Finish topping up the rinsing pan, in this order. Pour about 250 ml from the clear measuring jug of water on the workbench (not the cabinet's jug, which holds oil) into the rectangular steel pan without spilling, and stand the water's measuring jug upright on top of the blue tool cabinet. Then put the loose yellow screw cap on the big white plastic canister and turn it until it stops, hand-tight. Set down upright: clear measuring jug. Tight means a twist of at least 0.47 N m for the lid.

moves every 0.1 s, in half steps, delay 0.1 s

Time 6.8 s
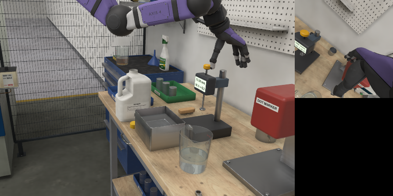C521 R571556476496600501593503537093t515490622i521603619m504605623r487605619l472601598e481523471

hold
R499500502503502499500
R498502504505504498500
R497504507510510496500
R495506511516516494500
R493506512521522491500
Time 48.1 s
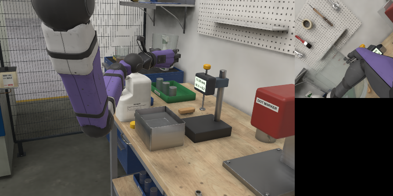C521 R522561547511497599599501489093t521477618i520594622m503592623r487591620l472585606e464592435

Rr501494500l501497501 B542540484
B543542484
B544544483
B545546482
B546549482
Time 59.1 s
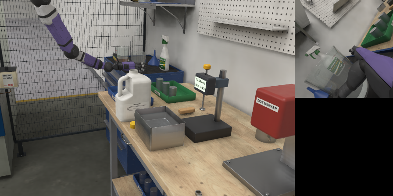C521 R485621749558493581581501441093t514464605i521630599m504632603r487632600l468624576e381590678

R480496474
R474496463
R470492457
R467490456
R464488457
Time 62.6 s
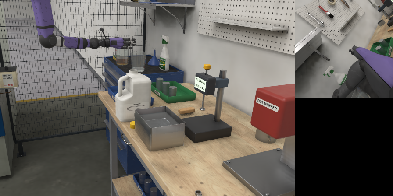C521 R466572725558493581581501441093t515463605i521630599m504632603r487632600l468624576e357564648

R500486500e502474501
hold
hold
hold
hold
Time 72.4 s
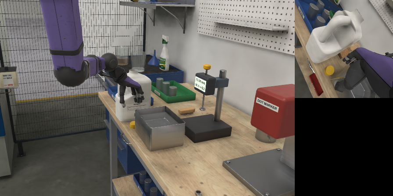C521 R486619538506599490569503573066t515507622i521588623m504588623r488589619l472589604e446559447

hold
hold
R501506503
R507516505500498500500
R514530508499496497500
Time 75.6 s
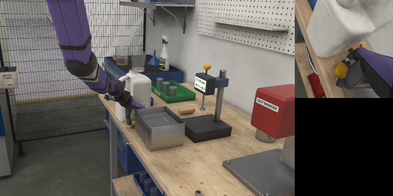C521 R491648542508599489565503576043t515515622i521575623m504572623r488573619l472581607e450555459

Rt500502500i500498500m499500500r500495500l500494501
Rt501520496i500490499m500497499l500489501
Rt503535489i500481496m500493497
Rt504538486i500478495m501490496
Rt504535487m501489496
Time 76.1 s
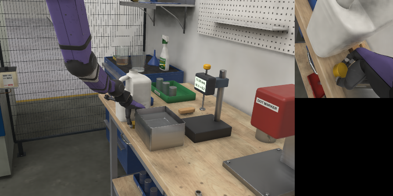C521 R491648542508599489565503576039t515519622i521574623m504571623r488567619l472569608e450555459

Rt504536487i499474494m501486496r500498500l500498500
R500490500t504536486
R500478500
R500456500
R497438501
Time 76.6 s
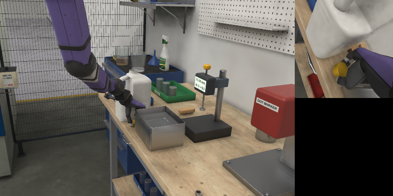C521 R491644542508599490565503576039t514519622i523574623m505572623r488565619l473567608e449556456

R497424501
R499418502t506540483i497471492m500484494
R504414502
R508416501
R527426503503502497500
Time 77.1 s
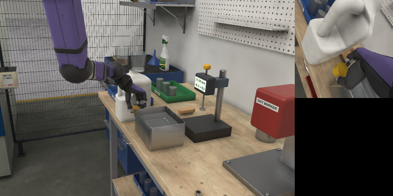C521 R491623542508599490565502576038t516519622i520574623m504571623r488565619l473567608e448558450

R550440506507502494500
R574454509512502492500
R589460516515502489500
R596466519517500490500
R597466523517496490500
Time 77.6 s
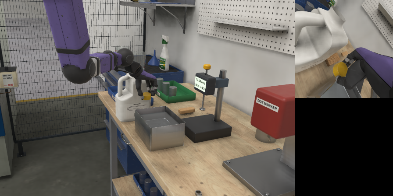C521 R508609545515599499566491575038t516519622i519574623m504571623r488565619l473567608e452558450

R593464531517490490500
R584462542516486492500
R571458554514478493500
R555458564511472494500t503540483m501485495
R534460569508466497500
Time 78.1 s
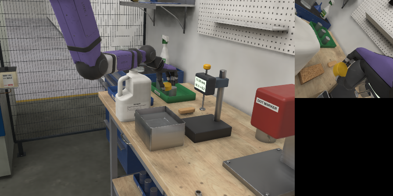C521 R531599556521597515554476581038t516519622i519574623m504571623r488565619l473567608e463554457

R517464568505464498500
R503468564501462498500
R492468560498462499500
R485468552496462498500
R479472545494462500500
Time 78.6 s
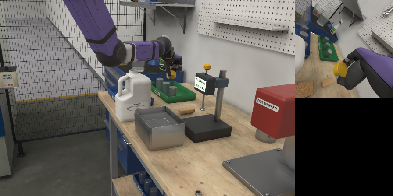C521 R534590573517596523524474593038t516519622i519574623m504571623r488565619l473567608e477545468

R476474537494462500500
R472472531494464500500t502540483
R466476525492464499500
R465476522493464497500
R463476517493464497500
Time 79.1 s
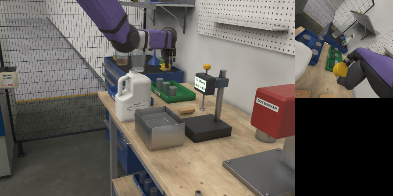C521 R527583582512597521491480598038t514519622i519574623m504571623r488565619l473567608e486534477

R462476512490464498500
R462476508490464498500
R460478503491464496500
R458480497491462496500
R458480497491462496500
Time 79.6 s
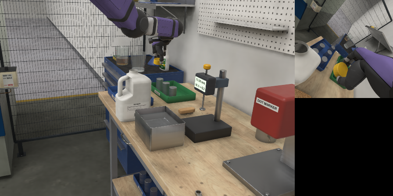C521 R517577585509598517459489590038t513520622i519574623m504571623r488565619l473567608e492522485

R457482493491464496500
R453486489491464496500
R454490485492464494500
R453492482492466494500
R456496481491468496500
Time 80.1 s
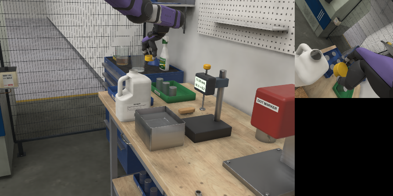C521 R506573582510599512431498572038t513520622i519574623m504572623r488565619l473567608e494513491

R463496484493470497500
R473496487496478498500
R482500490498488499500t506540483m501484494
R492500494497494501500
hold
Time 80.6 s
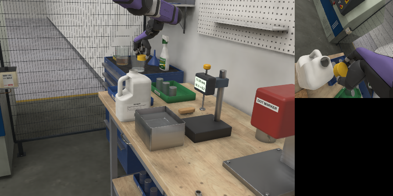C521 R498572579510599510418503557038t514520622i519574623m503571623r488565619l473567608e494507495

hold
R500502500
hold
hold
R494502498
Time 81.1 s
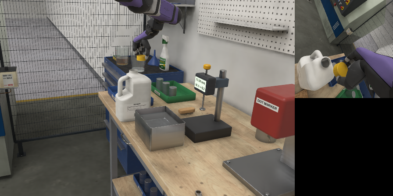C521 R498572579509599509418502557038t515519622i519574623m503571623r488565619l473567608e494506495

R486504492
R475510483
R468514478
R463516474
R466516477
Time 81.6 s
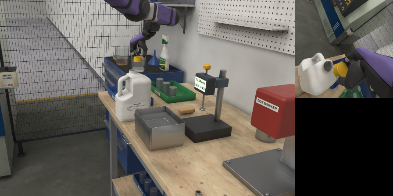C521 R492574576509599509418502557038t515519622i519574623m503571623r488565619l473567608e489518491

R476520485
R488520493
R494518498
R500514500
hold
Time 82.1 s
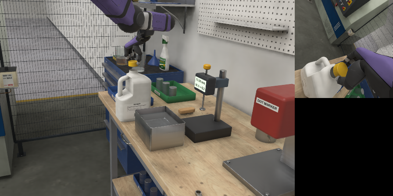C521 R488579573509599509418502557038t515519622i519574623m503571623r488565619l473567608e487523488

hold
R500500500
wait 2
R498502499
R498506499
R498508499t504540483i501471492
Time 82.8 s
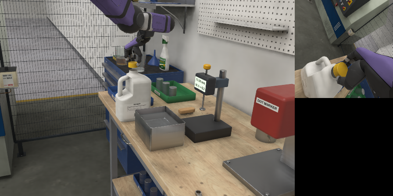C521 R488580573509599509418502557038t515519622i519574623m503571623r488565619l473567608e487523488

R498510499
R498510499
R500500500
hold
hold
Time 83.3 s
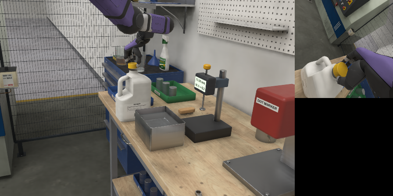C521 R488581573509599509418503557038t513519622i522574623m504571623r488565619l473567608e486523488

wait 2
Rt507540483
hold
R499504497501500498500
hold
R498506499
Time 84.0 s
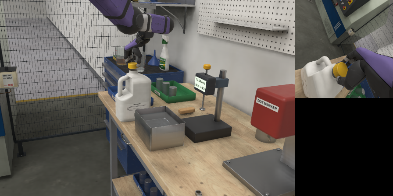C521 R488581573510599510418503557038t513519622i522574623m504571623r488565619l473567608e486524488

R500506500
R501508498t508541483
hold
R499506497
R499502497
R498504495
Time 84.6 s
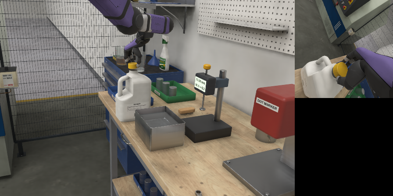C521 R488581573510599510418503557038t514519622i523574623m504571623r488565619l473567608e486524488

R497504497
R497502501
hold
R498506499
hold
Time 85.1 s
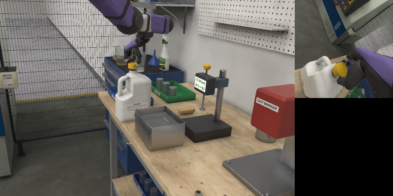C521 R488581573510599510418503557038t515519622i522573623m504571623r488565619l473567608e486524488

R496506498
R496506500
R499504502t508541483
R500504500
R500502500
R499500497
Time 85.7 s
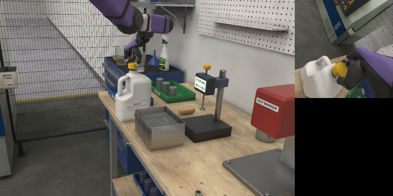C521 R488581573511599510418503557038t516519622i523573623m504570623r488565619l473567608e486524488

R500502496
R500502496
R500500496
R499502497
R502504501
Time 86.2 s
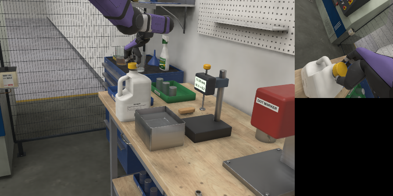C521 R488581572510599510418503557038t518519622i522574623m504570622r488565619l473567608e486524487

R502506501
hold
R500506500t503541483i498471492
R496504498
R496502498
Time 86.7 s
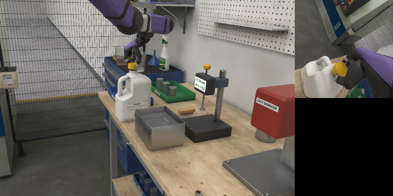C521 R488581573510599510418503557038t518519622i522574623m504570622r488565619l473567608e486524488

hold
R497500503
R495500502
R494504504
hold
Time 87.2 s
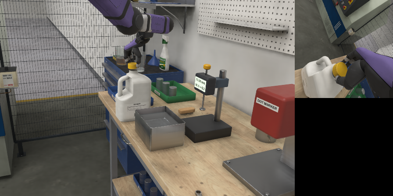C521 R487581572511599509418503557038t518518622i522573623m504569622r488565619l473567608e486524488

R498506499t502542483
hold
R499508497
hold
hold
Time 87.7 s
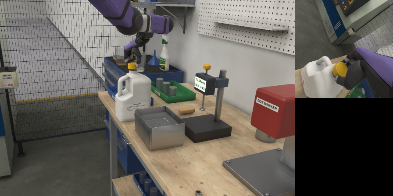C521 R487581572511599510418503557038t517518622i522573623m504569622r488565619l473567608e486525487

R498506499
hold
R499506497
R498504499
R497502503
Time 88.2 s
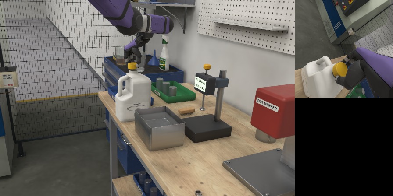C521 R487581572510599510418503557038t517519622i522573623m504570622r488565619l473567608e486525487

R496502505
R497502507
R498500506
R498502499
hold
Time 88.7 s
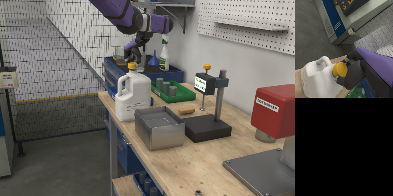C521 R487581573510599509418503557038t517518622i522573623m504570622r488565619l473567608e486524488

R498504499t502541483m501486495
R499506502
R500506500
R499506502
R498502504
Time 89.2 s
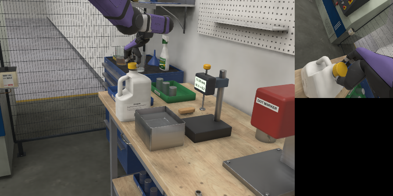C521 R487581573510599509418503557038t516518622i522573623m504570622r488565619l473567608e486524488

R500502500
R501504498
R501504498
hold
R500506500
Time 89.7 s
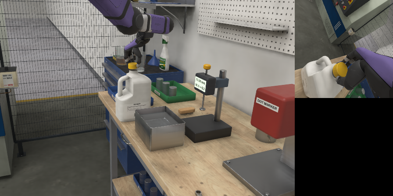C521 R488581573510599510418503557038t515519622i522573623m504570623r488565619l473567608e486524488

R498508499
hold
hold
R499508497498502499500
R499506497497502497500
